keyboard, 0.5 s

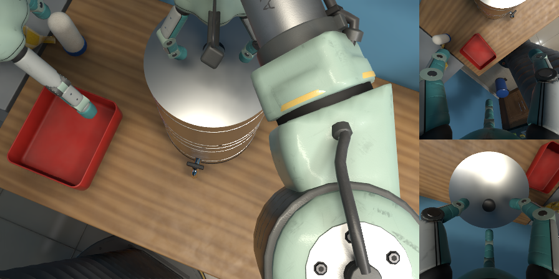R 9 432 254, 0 100 0, -84 0 54, 81, tips 0 -48 147, 42 25 146, -42 24 146. L -205 387 179, 0 100 0, 84 0 -54, 142, tips 0 82 147, 71 -41 147, -71 -41 147. Camera 797, 1 97 25, 100 -1 0

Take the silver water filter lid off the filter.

R> f4 w1 x7 thumb 0 2 0 index -1 -1 0 middle 1 -1 0
